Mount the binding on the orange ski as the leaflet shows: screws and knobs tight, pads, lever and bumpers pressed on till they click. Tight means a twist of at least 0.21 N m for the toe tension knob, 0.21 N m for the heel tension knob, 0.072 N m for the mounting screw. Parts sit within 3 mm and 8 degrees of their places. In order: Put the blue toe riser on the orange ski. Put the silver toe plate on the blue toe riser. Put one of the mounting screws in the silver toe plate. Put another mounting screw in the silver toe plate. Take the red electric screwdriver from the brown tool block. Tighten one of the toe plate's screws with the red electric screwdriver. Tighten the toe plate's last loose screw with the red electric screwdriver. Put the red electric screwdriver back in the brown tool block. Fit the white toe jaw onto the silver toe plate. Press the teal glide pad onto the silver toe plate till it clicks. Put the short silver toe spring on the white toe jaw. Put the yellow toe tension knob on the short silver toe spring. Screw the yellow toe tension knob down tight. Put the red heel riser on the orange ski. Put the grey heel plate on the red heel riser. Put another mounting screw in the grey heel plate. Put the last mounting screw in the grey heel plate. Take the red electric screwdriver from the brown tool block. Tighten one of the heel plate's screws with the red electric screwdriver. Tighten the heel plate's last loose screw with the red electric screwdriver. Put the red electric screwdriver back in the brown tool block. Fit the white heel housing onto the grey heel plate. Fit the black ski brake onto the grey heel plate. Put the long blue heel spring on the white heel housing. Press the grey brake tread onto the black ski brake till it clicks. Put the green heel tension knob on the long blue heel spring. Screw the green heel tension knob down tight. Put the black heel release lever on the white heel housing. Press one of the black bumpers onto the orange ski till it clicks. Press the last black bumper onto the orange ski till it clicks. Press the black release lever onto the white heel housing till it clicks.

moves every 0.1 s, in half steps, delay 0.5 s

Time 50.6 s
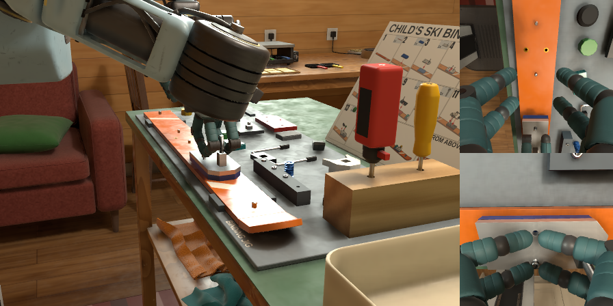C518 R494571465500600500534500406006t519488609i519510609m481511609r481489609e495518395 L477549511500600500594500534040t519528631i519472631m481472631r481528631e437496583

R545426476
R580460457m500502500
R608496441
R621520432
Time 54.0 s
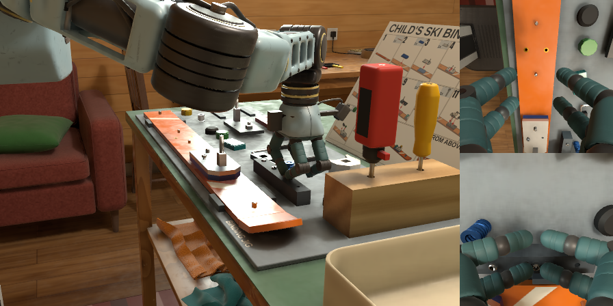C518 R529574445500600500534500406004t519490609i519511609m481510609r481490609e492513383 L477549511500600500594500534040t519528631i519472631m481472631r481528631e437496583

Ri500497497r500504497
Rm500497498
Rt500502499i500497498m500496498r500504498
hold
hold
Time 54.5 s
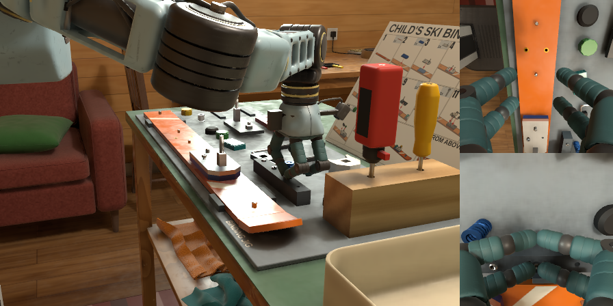C518 R529574445500600500534500406000t519494609i519507609m481508609r481492609e492513383 L477549511500600500594500534040t519528631i519472631m481472631r481528631e437496583

R497496503t500502499
R497488503
R497480503
R497474503
R497470503t500502499
R498470501
R498470501
R494472505
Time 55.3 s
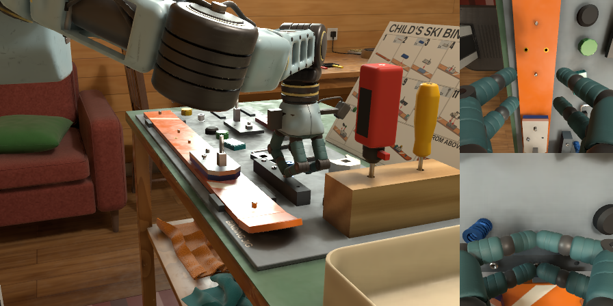C518 R529573445500600500534500406000t519494608i519506608m481508608r481492608e492512383 L477549511500600500594500534040t519528631i519472631m481472631r481528631e437496583

R480472519
R459472538
R426472565
R397474590
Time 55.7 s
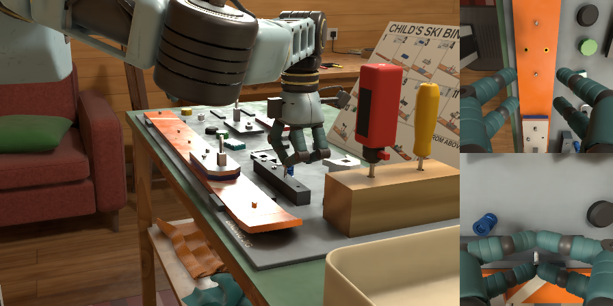C518 R529568445500600500534500406000t519494608i519506608m481508609r481492608e492511382 L477549511500600500594500534040t519528631i519472631m481472631r481528631e437496583

R381476604
R378482605
R403504583e508512528
R433526557
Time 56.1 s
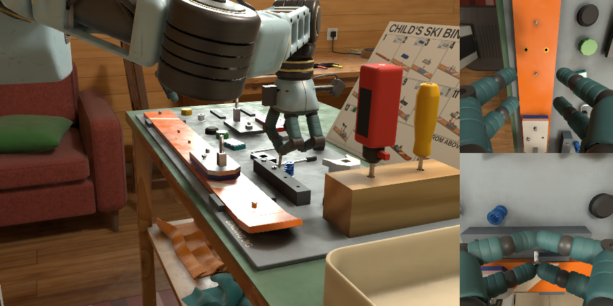C518 R524563449501600500534500406000t519494608i519506608m481508609r481492608e493510384 L477549510500600500594500534040t519528631i519472631m481472631r481528631e437496583

R463532533
hold
hold
hold
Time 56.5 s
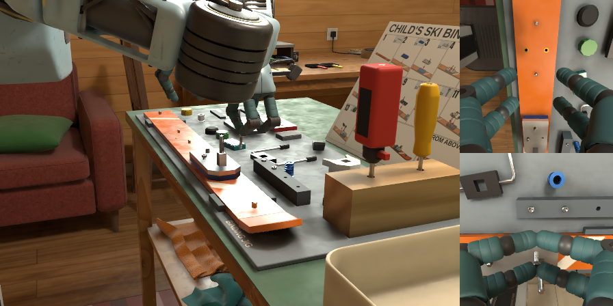C518 R509560463501600500534499406000t519494608i519506608m481508609r481492609e496512392 L477549511500600500594500534040t519528631i519472631m481472631r481528631e437496583

hold
hold
R501504504
R503504505
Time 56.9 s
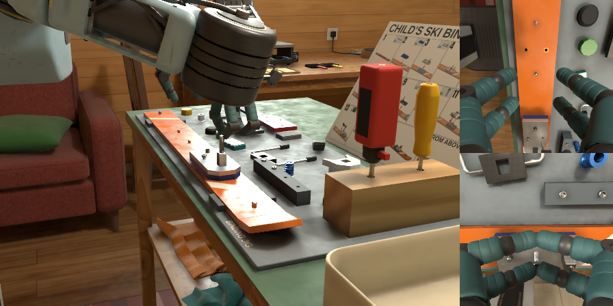C518 R503563468500600500534500406000t519494608i519506608m481508609r481492609e498515398 L477549510500600500594500534040t519528631i519472631m481472631r481528631e437497583

R503508505
R503510505
R501512504
R499514504
R497516503
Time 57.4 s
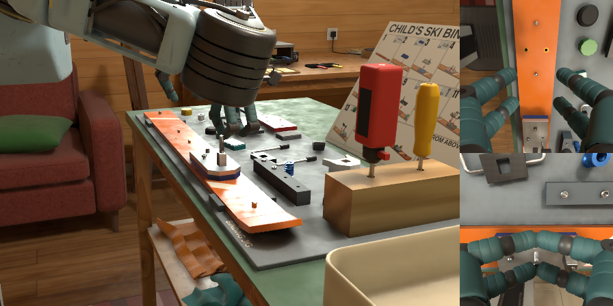C518 R503564468500600500534500406000t519494608i519506608m481508609r481492609e498515398 L477549511500600500594500534040t519528631i519472631m481472631r481528631e437497583

R497516503
R497512503
hold
hold
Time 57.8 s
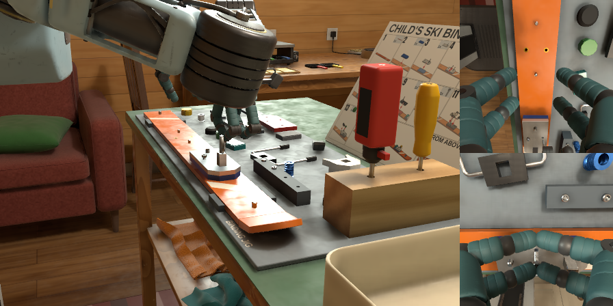C518 R503565469500600500534500406000t519494608i519506608m481508609r481492609e498515398 L477549511500600500594500534040t519528631i519472631m481472631r481528631e437497583

hold
R496508501
R494514500
R494514500
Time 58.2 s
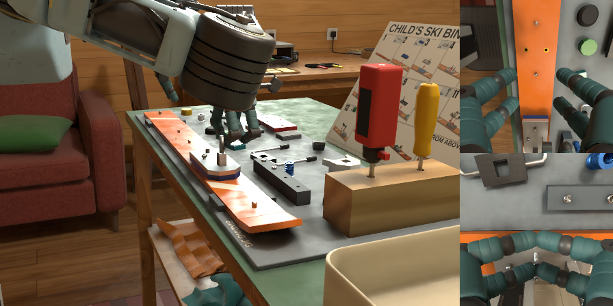C518 R503567469500600500534500406000t519494608i519506608m481508609r481492609e497516398 L477549511500600500594500534040t519528631i519472631m481472631r481528631e437497583

hold
hold
hold
hold
hold
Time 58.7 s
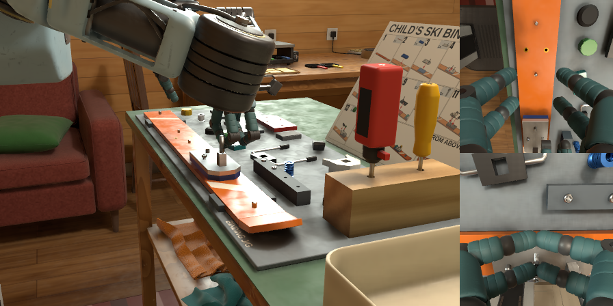C518 R503568468500600500534500406000t519494608i519506608m481508609r481492609e497516398 L477549511500600500594500534040t519528631i519472631m481472631r481528631e437497583

hold
hold
hold
hold
hold
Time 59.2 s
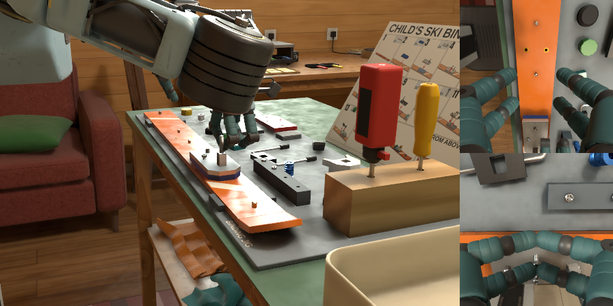C518 R502569468500600500534500406000t519494608i519506608m481508609r481492608e497517398 L477549511500600500594500534040t519528631i519472631m481472631r481528631e437497583

hold
hold
R497512503
R497520503
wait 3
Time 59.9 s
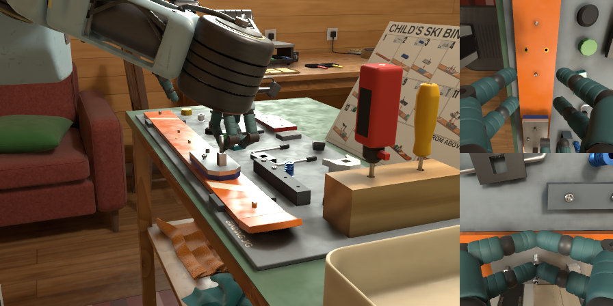C518 R502569468500600500534500406000t519494608i519506608m481508608r481493608e497517398 L477549511500600500594500534040t519528631i519472631m481472631r481528631e437497583

hold
Rt500501499i500498498m500497498
R499502502t500498500i500501500m500501499r500500499
Rt500494501i500505501m500504500r500496500
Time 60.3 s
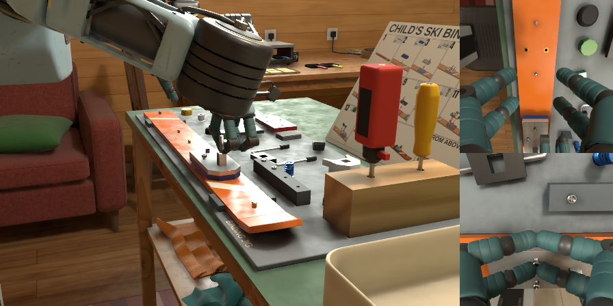C518 R502571468500600500534500406000t519494608i519506608m481507608r481492609e497518398 L477549511500600500594500534040t519528631i519472631m481472631r481528631e437497583

Rt500493501i500506501m500506501r500495500
R499500504r500495501
R497496503m500503501
R497476503r500499500
R499450504
R502416499
R509388492500504500500
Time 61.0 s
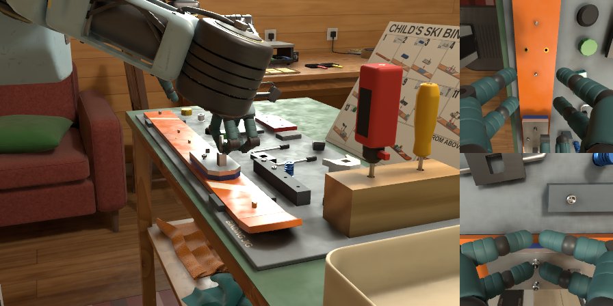C518 R503571468500600500534500406008t519488609i519512609m481512609r481488609e497518398 L477549510500600500594500534040t519528631i519472631m481472631r481528631e437497583

R525376472500512500500
R544376453499522502500
R564390427499532502500
R580406407498540501500
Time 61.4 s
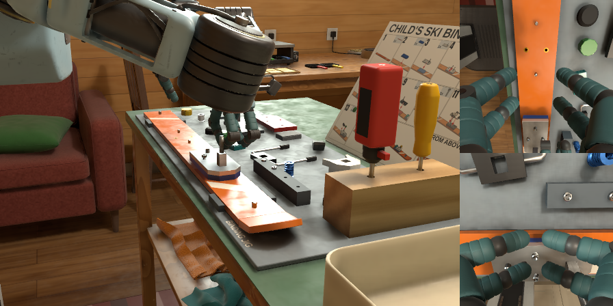C518 R503566468500600500534500406010t519487609i519513609m481513609r481487609e497516398 L477549511500600500594500534040t519528631i519472631m481472631r481528631e437497583

R593416394498544501500
R596424389498546499500
R599426388498548499500e454452411
R600426386498548499500e456450420
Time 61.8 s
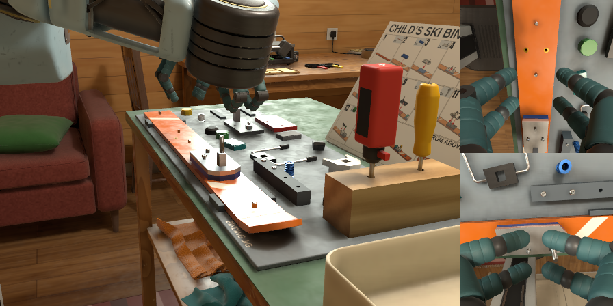C518 R507548463500600501527500404010t519487609i519513609m481513609r481487609e499509395 L477549511500600500594500534040t519528631i519472631m481472631r481528631e437497583

R601426387500550500500
R600426386500550500500e470458449
R597428387500548500500e476460463 Le542496467
R591432392498544499500e482458476
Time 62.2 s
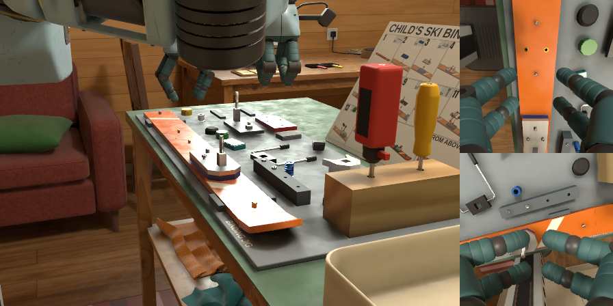C518 R521535447500600500505500400010t519487609i519513609m481513609r481487609e496502385 L477549510500600500594500534040t519528631i519472631m481472631r481528631e437497583

R575444410499538498500e488462484
R556458431499530498500e488472486
R534474458
R517486478
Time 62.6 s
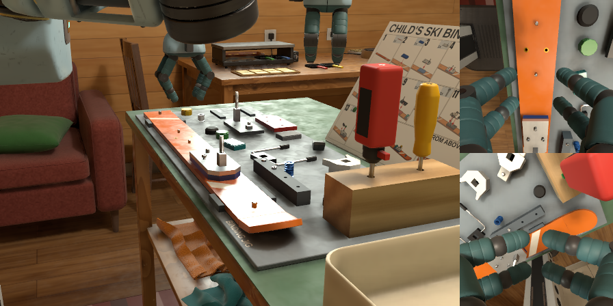C518 R537523429499600501479501402010t519487609i519513609m481513609r481487609e492495378 L477549511500600500594500534040t519528631i519472631m481472631r481528631e437497583

hold
R500498500498502499500
hold
hold
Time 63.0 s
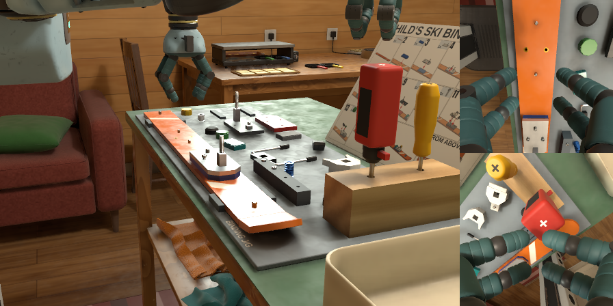C518 R549515415499600501460500408010t519487609i519513609m481513609r481487609e491488377 L477549510500600500594500534040t519528631i519472631m481472631r481528631e437496583

hold
Rt500494508i500506508m500506508r500494508
Rt500479519i500522519m500522519r500478519
Rt500461522i500541522m500541522r500459522
Rt500454514i500543516m500543516r500457516
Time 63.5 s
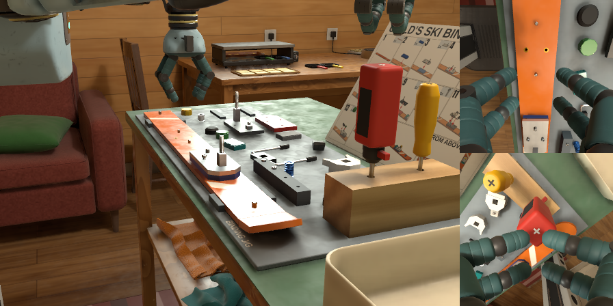C518 R550513413500600500458500409010t519487609i519513609m481513609r481487609e491487378 L477549511500600500594500534040t519528631i519472631m481472631r481528631e437496583

Ri500536506m500536506r500464506
Ri500521500r500479500
Rt500495499
hold
R497502503t500505500i500494500m500495500r500506500
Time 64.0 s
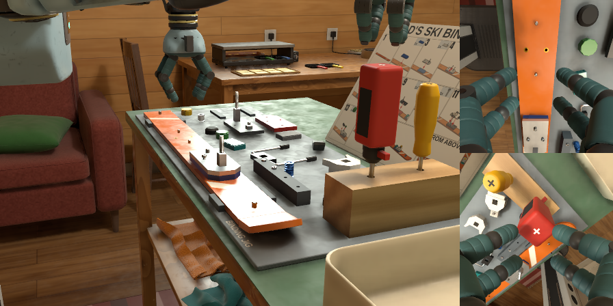C518 R550513413500600500458500409046t519468627i519530625m481530625r481470625e492487378 L477549511500600500594500534040t519528631i519472631m481472631r481528631e437496583

R497504503t500511500i500488500m500489500r500512500
R498508501t500511500
R498512501t500510499i500490499m500490499r500511499
R498514501t500510499i500490499m500490499r500511499
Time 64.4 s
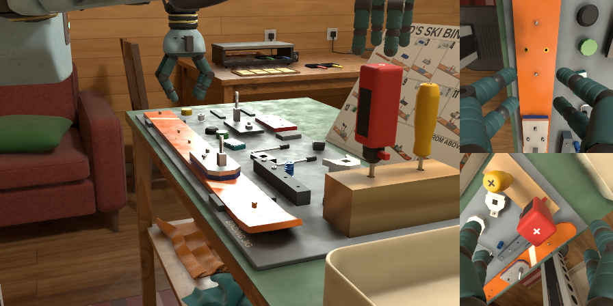C518 R550513413500600500458500409112t519434631i519566631m481565631r481434631e492487378 L477549511500600500594500534040t519528631i519472631m481472631r481528631e437496583

R497514503t500511500i500489500m500490500r500511500
R497512503500498500500t500512500i500488500m500489500r500512500
R497512503t500513500i500488500m500488500r500513500
R497514503t500512500i500488500m500489500r500512500
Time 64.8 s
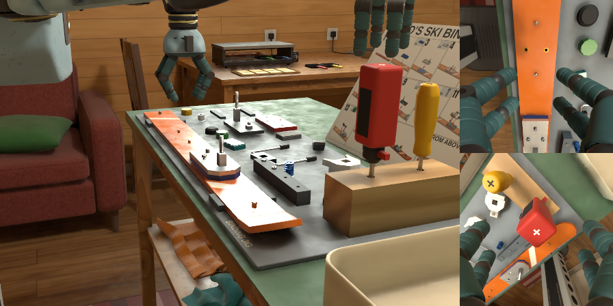C518 R550514413500600500458500409092t519446631i519554631m481555632r481446631e491487377 L477549511500600500594500534040t519528631i519472631m481472631r481528631e437496583

R497518503t500505500i500490500m500489500r500506500
R499524504t500505500i500495500m500495500r500505500
R497544503i500496500m500495500r500504500
R497568503t500504499i500495499m500495499r500506499
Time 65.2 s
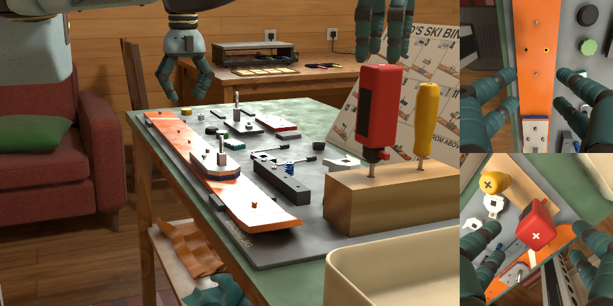C518 R551516413500600500458500409066t519460631i519542631m481543631r481459631e491488377 L477549511500600500594500534040t519528631i519472631m481472631r481528631e437496583

R497586503t500511498i500484497m500484497r500516497
R498592501t500503499i500495499m500495499r500505499
R497582503t500498501i500502501m500502501r500498501
R495564503
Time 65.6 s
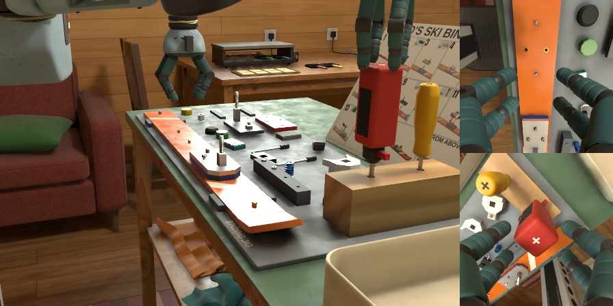C518 R551519413500600500458500409050t519467631i519533631m481534631r481466631e491488376 L477549511500600500594500534040t519528631i519472631m481472631r481528631e437496583

R495542503i500506501m500505501
hold
hold
Rt500506500i500494500m500494500r500506500
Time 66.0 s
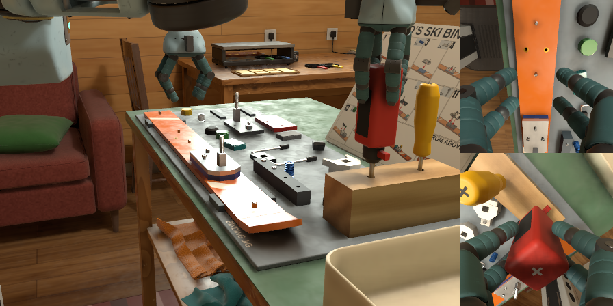C518 R551533413500600500458500409037t519473630i519525630m481526630r481475630e489493374 L477549510500600500594500534040t519528631i519472631m481472631r481528631e437496583

Rt500512500i500488500m500488500r500512500
Rt500512500i500488500m500488500r500512500
Rt500511500i500488500m500488500r500512500
Rt500505498i500491497m500490497r500510497
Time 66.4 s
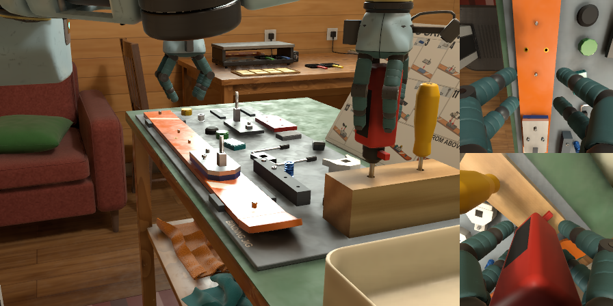C518 R551538413500600500458500409046t519469631i519531631m481531631r481470631e488494373 L477549511500600500594500534040t519528631i519472631m481472631r481528631e437496583

Rt500513493i500479490m500476489r500524489
R497502503t500518490i500472484m500468482r500532482
Rm500470483r500531483
Ri500474486m500470484
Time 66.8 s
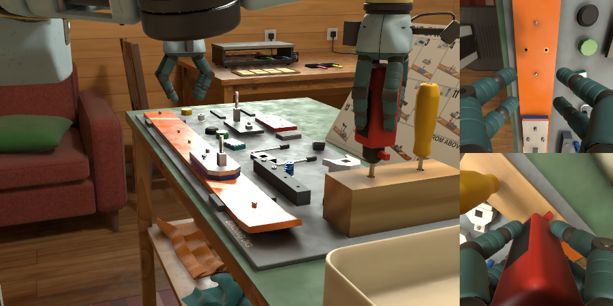C518 R551538413500600500458500409023t519481632i519520631m481522632r481478632e488495373 L477549511500600500594500534040t519528631i519472631m481472631r481528631e437496583

Rr500531484
R497496503
hold
hold
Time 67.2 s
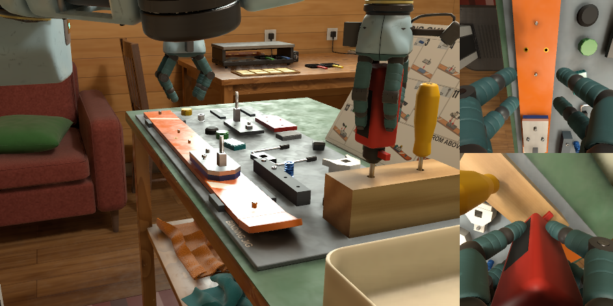C518 R551539413500600500458500409018t519483629i519517630m481519630r481480631e488495373 L478549510500600500594500534040t519528631i519472631m481472631r481528631e437496583

hold
hold
R495494503
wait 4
R497474503
R497450503
R496426505
